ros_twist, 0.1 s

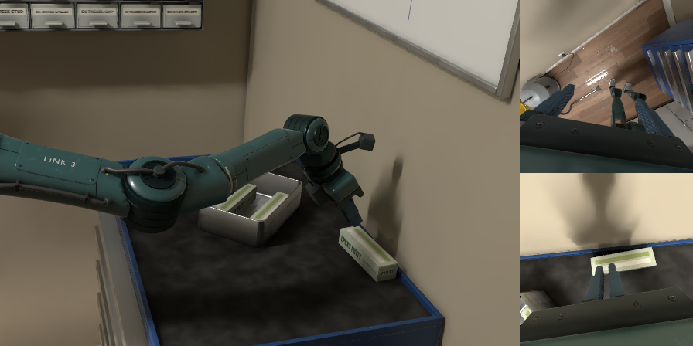R 577 -668 1037, 42 -36 -83, -62 -79 2, 10. L 399 318 1194, 0 0 -100, 0 -100 0, 110. Camera -445 -947 1608, 82 38 -43, 45 -89 7

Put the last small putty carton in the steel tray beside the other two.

right_twist: {linear: {x: -0.007, y: -0.109, z: -0.035}, angular: {x: -0.20, y: -0.26, z: -0.04}}
right_gripper: {position: 0.010}
left_twist: {linear: {x: 0.000, y: 0.000, z: 0.000}, angular: {x: 0.00, y: 0.00, z: 0.00}}
left_gripper: {position: 0.110}
